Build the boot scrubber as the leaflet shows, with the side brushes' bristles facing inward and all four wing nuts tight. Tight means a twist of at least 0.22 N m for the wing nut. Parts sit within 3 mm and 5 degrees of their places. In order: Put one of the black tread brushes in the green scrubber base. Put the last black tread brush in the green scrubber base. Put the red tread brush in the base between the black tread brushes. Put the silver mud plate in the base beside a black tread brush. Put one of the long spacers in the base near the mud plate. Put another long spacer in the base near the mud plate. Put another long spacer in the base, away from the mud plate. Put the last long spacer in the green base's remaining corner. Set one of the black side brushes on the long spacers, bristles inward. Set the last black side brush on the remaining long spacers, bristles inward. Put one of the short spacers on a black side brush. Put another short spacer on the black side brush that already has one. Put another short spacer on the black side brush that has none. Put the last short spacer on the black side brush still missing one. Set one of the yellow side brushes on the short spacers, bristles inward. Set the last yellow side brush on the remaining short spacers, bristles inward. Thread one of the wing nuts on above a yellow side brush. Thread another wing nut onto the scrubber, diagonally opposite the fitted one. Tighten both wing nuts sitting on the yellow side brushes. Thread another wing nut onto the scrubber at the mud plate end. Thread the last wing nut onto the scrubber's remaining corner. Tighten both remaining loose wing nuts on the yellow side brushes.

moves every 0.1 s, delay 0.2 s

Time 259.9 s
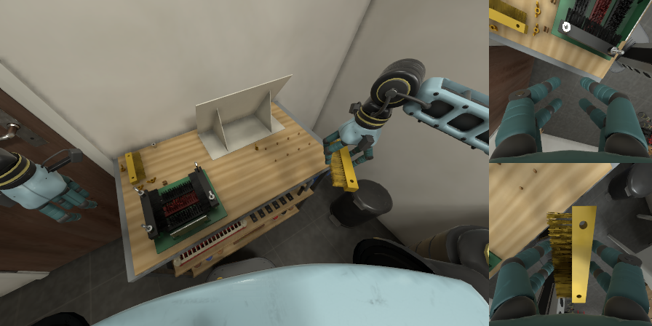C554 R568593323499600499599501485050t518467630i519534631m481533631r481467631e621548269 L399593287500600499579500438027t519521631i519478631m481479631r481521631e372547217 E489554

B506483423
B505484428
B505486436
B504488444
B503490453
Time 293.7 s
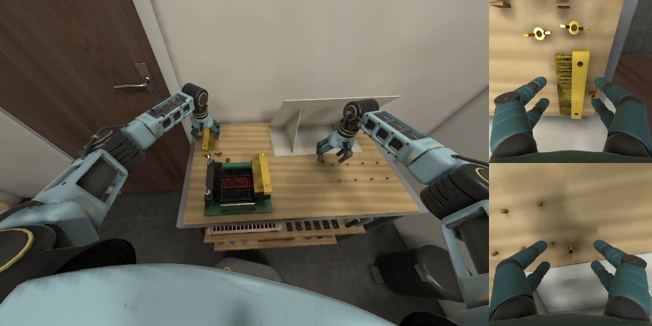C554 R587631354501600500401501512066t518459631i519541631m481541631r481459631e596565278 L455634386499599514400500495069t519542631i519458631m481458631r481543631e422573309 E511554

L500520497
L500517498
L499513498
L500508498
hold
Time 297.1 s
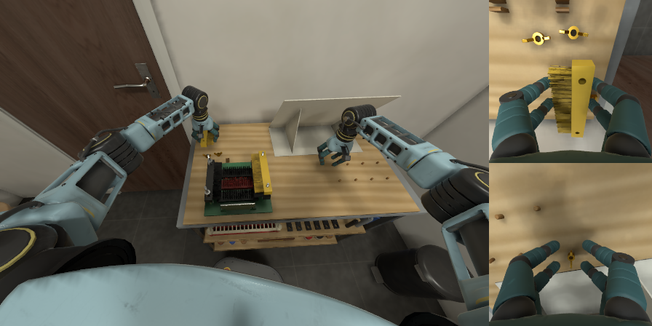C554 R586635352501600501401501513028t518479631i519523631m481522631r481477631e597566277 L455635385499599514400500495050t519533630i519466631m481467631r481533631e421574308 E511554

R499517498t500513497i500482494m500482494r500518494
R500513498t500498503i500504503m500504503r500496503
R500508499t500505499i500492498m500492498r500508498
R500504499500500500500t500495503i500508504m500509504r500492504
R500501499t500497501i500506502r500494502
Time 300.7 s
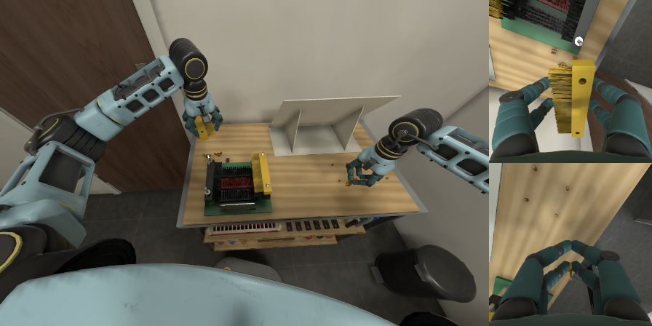C554 R592614318499600501560502420000t519496630i519507630m481507631r481493631e622555247 L464594357495599514407500463051t519534631i519466631m481467631r481534631e408562307 E511554

R508474461499423500500
R508475461499423500500
R508475461499423499500
R507475461499423500500
R507474463499425500500
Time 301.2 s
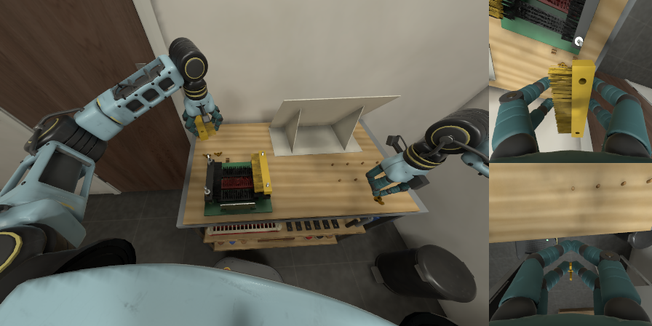C554 R595604303499600500600501508000t519496630i519507630m481507631r481493631e625551233 L464594357495599514407500463051t519534631i519466631m481467631r481534631e408562307 E511554

R506475465499428500500
R505480471499441500500
R504485478499456500500
R503491486499473500500
hold
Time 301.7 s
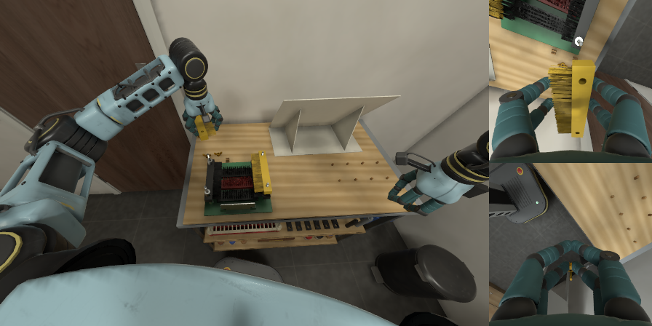C554 R598594290500600500551500586000t519496630i519507630m481507631r481493631e625548219 L464594358495599514407500463051t519534631i519466631m481467631r481534631e408562307 E511554

hold
hold
hold
hold
hold
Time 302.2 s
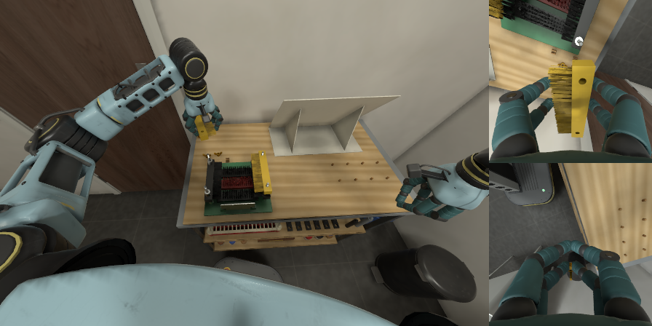C554 R599592287500600499529501596000t519496630i519507630m481507631r481493631e625547216 L464594358495599514407500463051t519534631i519466631m481467631r481534631e408562307 E511554

R499499499
L498500499
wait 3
R499499499
hold
hold
B497502495
B490508482
B481517464
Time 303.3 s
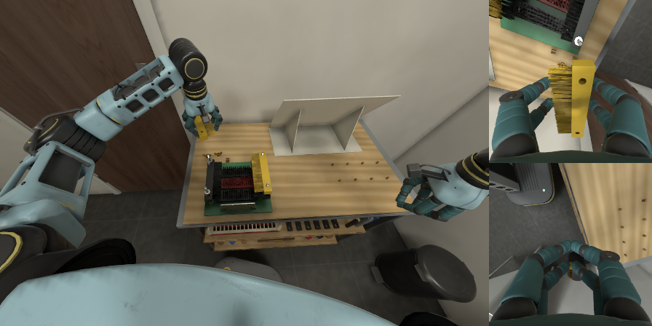C554 R599592287500600499529501596000t519496630i519507630m481507631r481493631e625547216 L464594358495599514407500463051t519534631i519466631m481467631r481534631e408562307 E511554

B472526449
B467531439
B466531437
B470528443
B476522456
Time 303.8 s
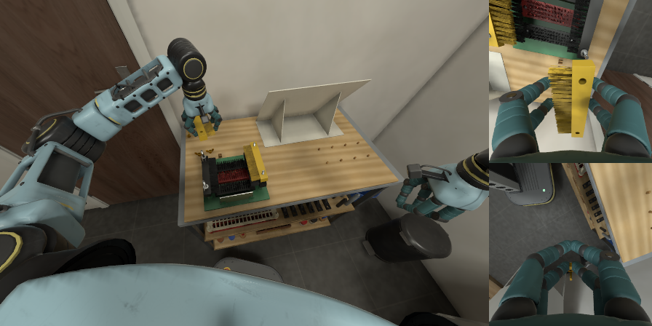C554 R598592286500600499529501596000t519496630i519507630m481507631r481493631e627547221 L464594357495599514407500463051t519534631i519466631m481467631r481534631e407562306 E511554

B486513473
hold
hold
R502501501
hold
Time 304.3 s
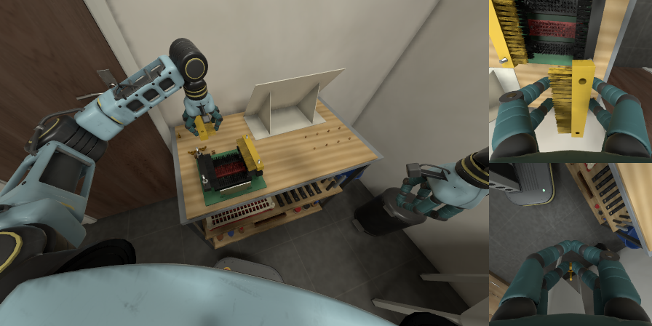C554 R599592287500600499529501596000t519496630i519507630m481507631r481493631e626547217 L464594358495599514407500463051t519534631i519466631m481467631r481534631e409562308 E511554

hold
hold
hold
hold
hold
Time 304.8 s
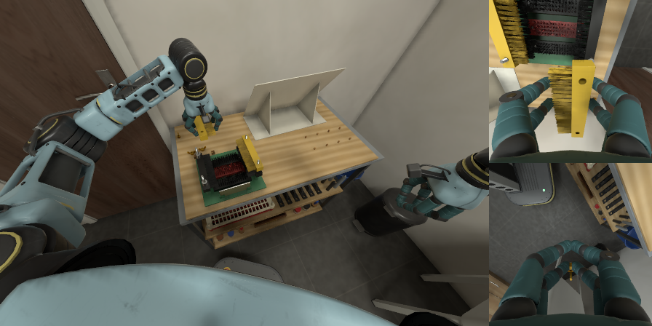C554 R599592287500600499529501596000t519496630i519507630m481507631r481493631e625547216 L464594358495599514407500463051t519534631i519466631m481467631r481534631e408562307 E511554

hold
hold
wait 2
L503503488e495496498
L506507475500501499500t500488498i500520496m500519496r500481496e490496495
L513513452501503498500t500487498i500521495m500521495r500479495e485502490
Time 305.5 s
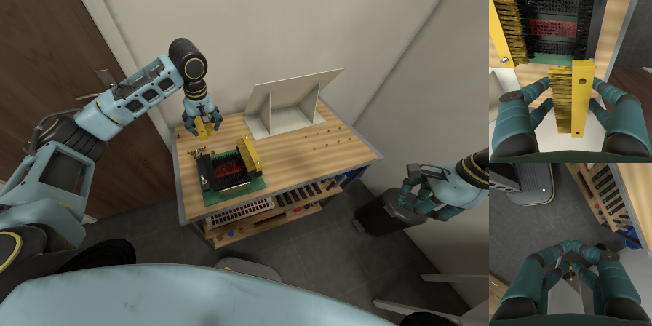C554 R599592287500600499529501596000t519496630i519507630m481507631r481493631e625547216 L464594358495599514407500463051t519534631i519466631m481467631r481534631e408562307 E511554

L517518433501504498500e483507487
L518522428500504498500
L516524434500504498500
L510522453
L505519472
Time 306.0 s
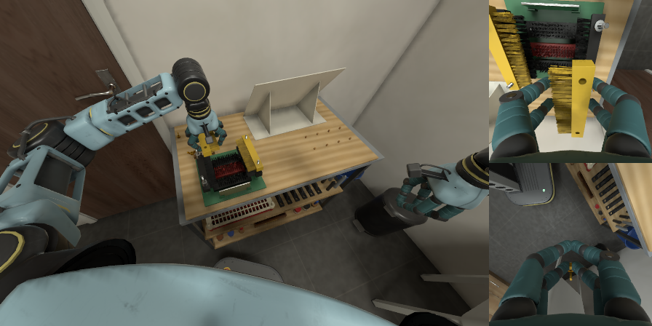C554 R599592287500600499529501596000t519496630i519507630m481507631r481493631e625547216 L469599341497599516406502466050t519533631i519467631m481467631r481533631e402562303 E511554

hold
L500507494
hold
hold
hold
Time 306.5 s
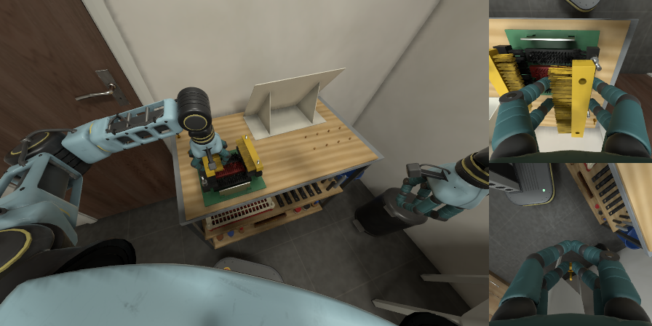C554 R599592287500600499529501596000t519496630i519507630m481507631r481493631e625547216 L472606330498599515405503468050t519533631i519467631m481467631r481534631e400565301 E511554

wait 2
L498499499
L496500498
L494500497500500501500
L492501497
L492501497500500502500
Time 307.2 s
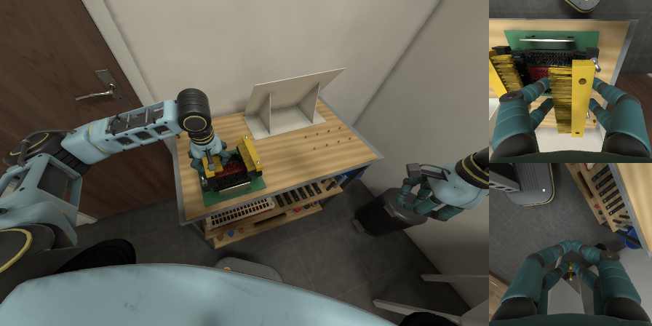C554 R599592287500600499529501596000t519496630i519507630m481507631r481493631e625547216 L471606329498599515405503468050t519533631i519467631m481467631r481534631e400566301 E511554

L491501497
L491501497
L491501496500500501500
L492502497499500502500
L492502497
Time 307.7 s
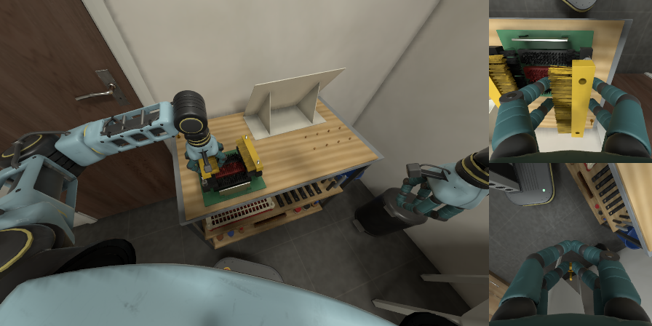C554 R599592287500600499529501596000t519496630i519507630m481507631r481493631e625547216 L468607328497599515405501469050t519533631i519467631m481467631r481533631e398565299 E511554

L492501497
L492501497500501502500
L494502497
L496504498
L498506499
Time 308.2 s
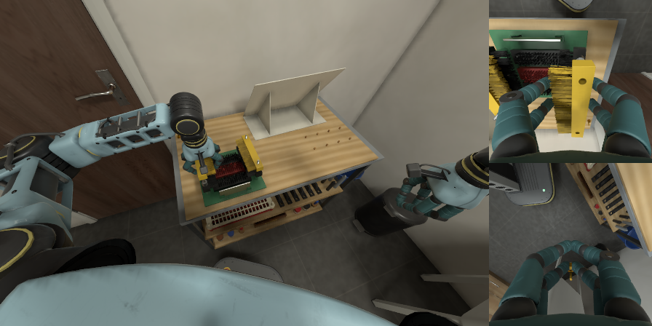C554 R599592287500600499529501596000t519496630i519507630m481507631r481493631e625547216 L465607328495599514405499469050t519533631i519467631m481467631r481533631e396565298 E511554

L500507499
L500508499
L500508498
L500507498
hold
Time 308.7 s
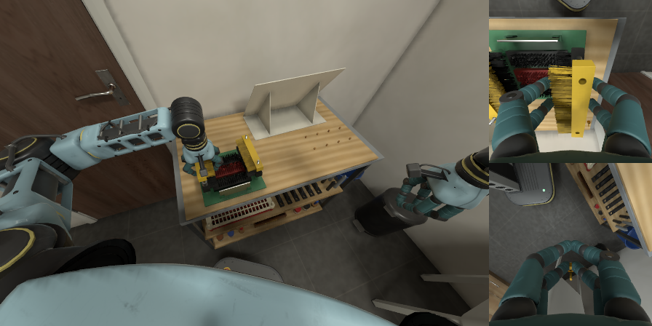C554 R599592287500600499529501596000t519496630i519507630m481507631r481493631e625547216 L465610327494599514405498469050t519533631i519467631m481467631r481533631e396565297 E511554

hold
L499500499
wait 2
L500500499
L500502500500500501500
L501503500499500502500
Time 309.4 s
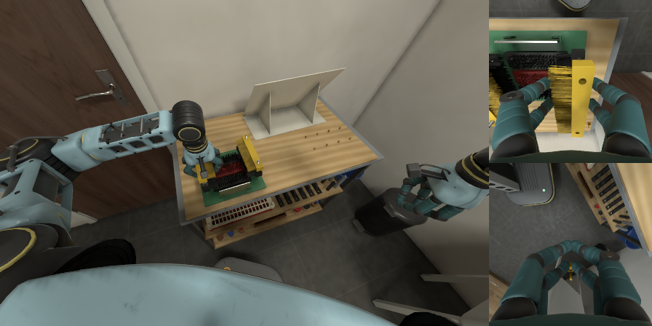C554 R599592287500600499529501596000t519496630i519507630m481507631r481493631e625547216 L465612327494599514405498469050t519533631i519467631m481467631r481534631e396566297 E511554

L501505499
L501506499
L500507499
L500507499501500499500
L499507499501500498500
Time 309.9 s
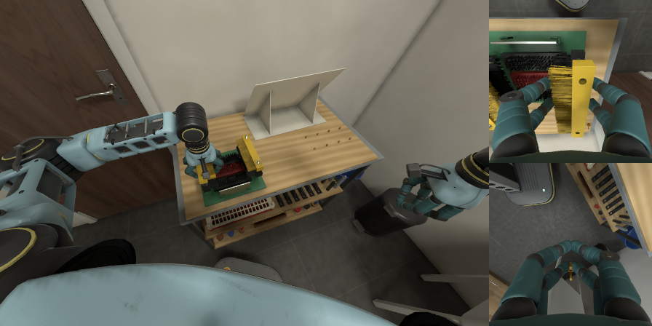C554 R599592287500600499529501596000t519496630i519507630m481507631r481493631e625547216 L465613327492599513405496469050t519533631i519467631m481467631r481534631e397567298 E511554

L499507499502500497500
L499508499
L499508499501500498500
L499508499
L499507499
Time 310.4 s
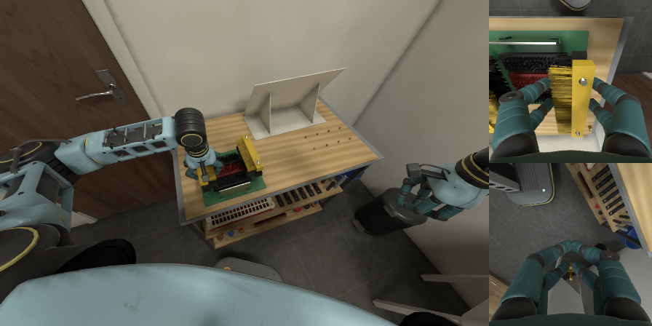C554 R599592287500600499529501596000t519496630i519507630m481507631r481493631e625547216 L465616327494599514405499469050t519533631i519467631m481467631r481534631e396567296 E511554

L499506499
hold
hold
hold
R489501505500498500500 Lt500491499i500515497m500515497r500485497
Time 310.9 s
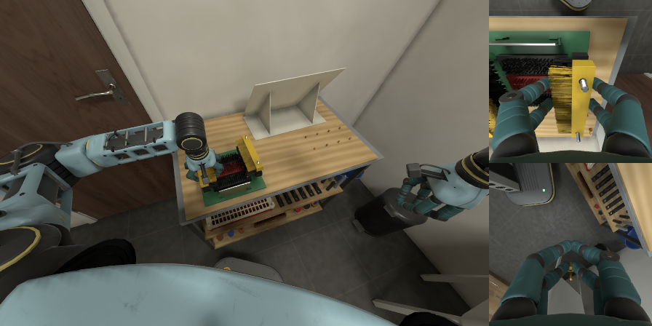C554 R599592287500600499529501596000t519496630i519507630m481507631r481493631e625547216 L465619327495599515405500469050t519533631i519467631m481467631r481534631e395568295 E511554

R476502511500495500500 Lt500497500i500504500m500504500r500496500
R455504522500490500500 L500500500t500501500i500499500m500499500r500501500
R437505530500485500500 Lt500503500i500497500m500497500r500503500
R423507537500482500500 Lt500505500i500495500m500495500r500505500
R416507541501480500500e481511591 L499498500t500507500i500493500m500493500r500507500
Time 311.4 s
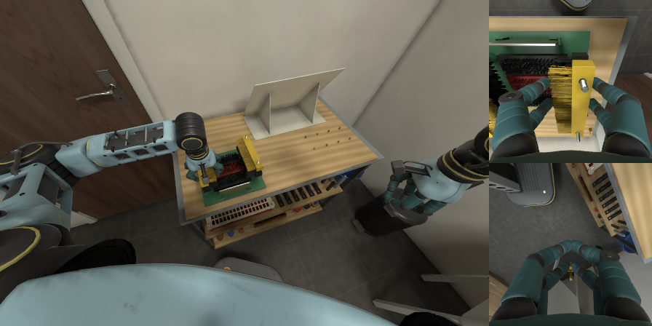C554 R591593291500600499523501597000t519496630i519507630m481507631r481493631e626548222 L465619327495599515405500469053t519535631i519465631m481465631r481535631e395568296 E511554

R413509542501480500500e471510592 L499490499t500505500i500495500r500505500
R413509541501480501500e460508589 L497480500500498499500m500497500r500503500
R413509540501480501500e452507583 L490464507499491499500
R413509540501479501500 L480455518498480499500
R412509540501479501500 L467463535497463498500
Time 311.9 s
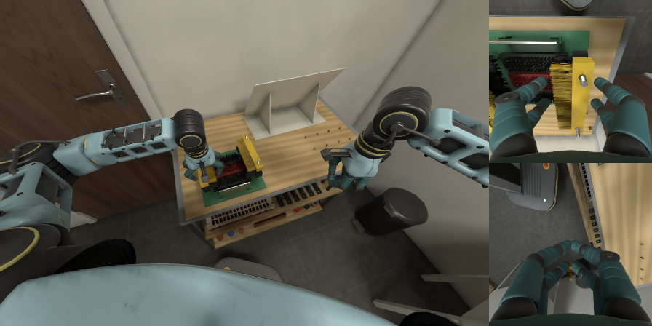C554 R560597307501600498498502600000t519496630i519507630m481507631r481493631e619552255 L464616327495599515405500468066t519541631i519459631m481459631r481541631e395568295 E511554

R411509541501479500500 L454480549496448497500
R411508541502480500500 L445500560495438495500
R413508540502480501500 L440513565496433494500e499499499
R422509536502482501500 L437521565497432494500e502500502
R435512529502485501500 L438527562499434494500
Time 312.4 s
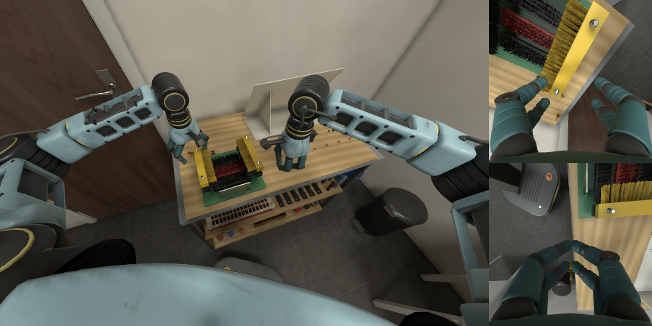C554 R527600323502600498471503596000t519496630i519507630m481507631r481493631e594554282 L450606343493600506436500423066t519541631i519459631m481459631r481541631e393563295 E511554

R457513520502490501500 L445536553500442495500
R476513511502494501500 L455545543501452497500
R491510505 L469549528501467498500
L480547516502480500500
L490538507
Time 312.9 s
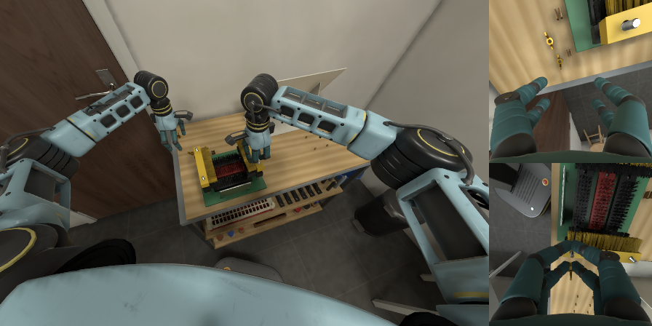C554 R507605332502600499456502590000t519496630i519507630m481507631r481493631e572554291 L430619364500600499509499400066t519542631i519459631m481459631r481541631e396565296 E511554

L496527502
L499516500
L500508499501500500500
hold
hold
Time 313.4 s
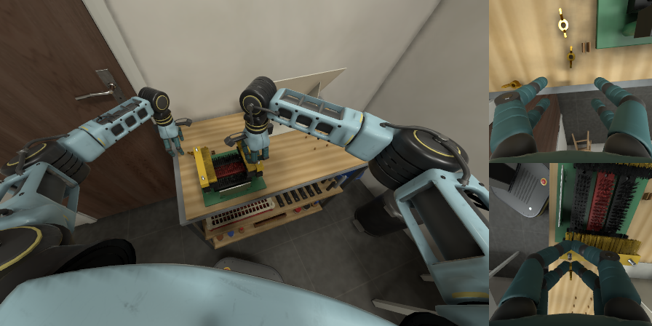C554 R507606333501600499456501590000t519496630i519507630m481507631r481493631e571555292 L426631367500600500522500402066t519542631i519459631m481459631r481541631e398569296 E511554

L501499499
hold
hold
hold
L502499499
R502499498 L502498499
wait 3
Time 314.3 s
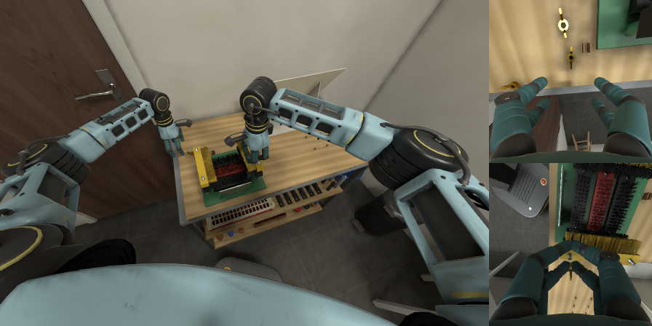C554 R507606333501600499456501590000t519496630i519507630m481507631r481493631e571555292 L426632367500600500521500402066t519542631i519459631m481459631r481541631e398570296 E511554

hold
L503502499t500488500i500512500m500512500r500488500
R501500499 L505506499
L507510499t500488500i500512500m500512500r500488500
L507513499t500488500i500512500m500512500r500488500
L507515499t500488500i500512500m500512500r500488500
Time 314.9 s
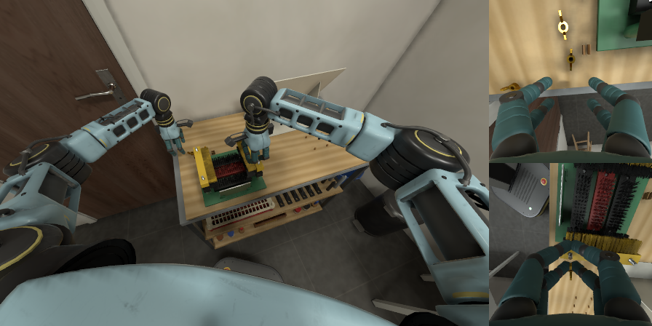C554 R507606333501600500456501590000t519496630i519507630m481507631r481493631e571555292 L427633368500600500521500402047t519532631i519468631m481468631r481533631e398570297 E511554

L507516499t500497499i500505499m500505499r500495499
L505518499t500489496i500518494m500518494r500482494
L503519499t500497500i500505499m500505499r500495499
L502516499t500487497i500518494m500518494r500482494
L502512499t500502503i500496503m500496503r500503503
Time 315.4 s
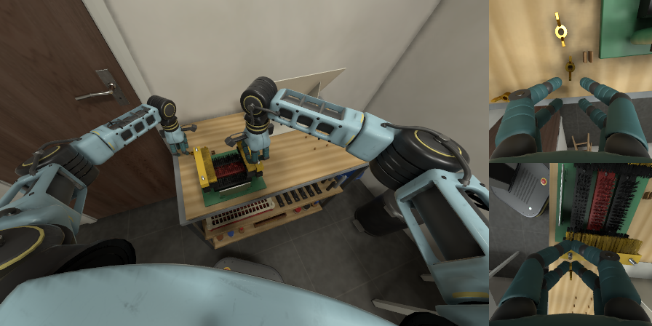C554 R507606333501600499456501590000t519496630i519507630m481507631r481493631e571555292 L429639368500600500521500402018t519518629i519484629m481484629r481517629e400572297 E511554

Lt500495499i500508498m500508498r500492498
L501503498t500505502i500491503m500491503r500508503
Li500494502
hold
hold
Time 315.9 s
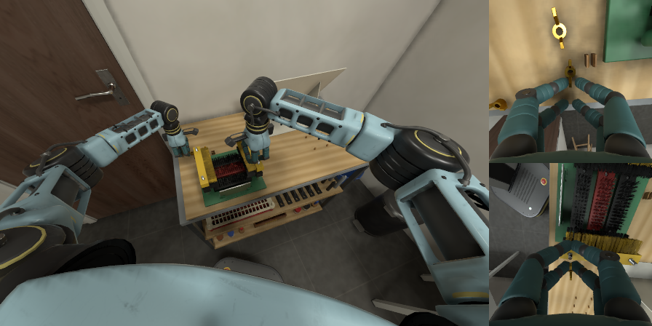C554 R507606333501600499456501590000t519496630i519507630m481507631r481493631e571555291 L430643368500600500521500402010t519515630i519488629m481488629r481512629e402574298 E511554

Lr500502501
Lt500496500i500504500m500503500r500497500
Lr500496500
Lt500495500
Lt500495500i500504500m500503500r500496500
Lt500496500i500504500m500503500r500496500
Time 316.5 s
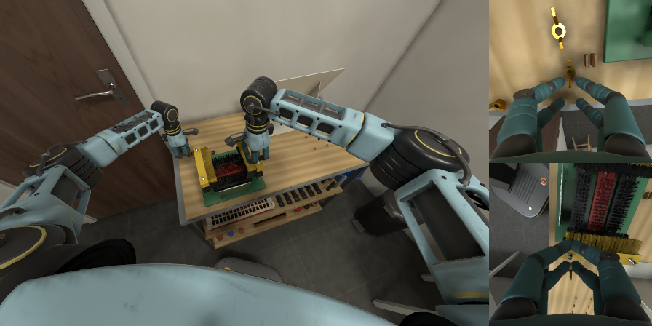C554 R507606333501600499456501590000t519496630i519507630m481507631r481493631e571555291 L430643368500600500521500402013t519515631i519485631m481484630r481515631e402574297 E511554

Lt500495500i500504500m500503500
Lt500495500i500504500m500503500r500496500
Lt500495500i500504500m500503500r500496500
Lt500501500i500499500m500503501
Lm500498501r500496501
